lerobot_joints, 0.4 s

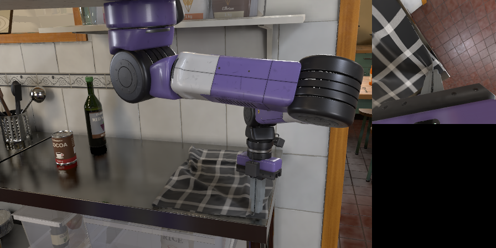R joints 66 91 -118 140 -107 77 -129, 578 -55 904, -10 -7 -99, 42 -91 2, 2. Torso joints 478. Camera 56 -740 1416, 41 86 -30, 90 -44 -5
{"j1.pos": 66.2, "j2.pos": 90.8, "j3.pos": -118.2, "j4.pos": 139.6, "j5.pos": -107.2, "j6.pos": 76.8, "j7.pos": -129.3, "grip.pos": 2, "t1.pos": 477.7}

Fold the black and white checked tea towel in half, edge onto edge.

{"j1.pos": 66.8, "j2.pos": 90.2, "j3.pos": -119.0, "j4.pos": 140.0, "j5.pos": -109.2, "j6.pos": 76.0, "j7.pos": -129.0, "grip.pos": 13, "t1.pos": 477.7}
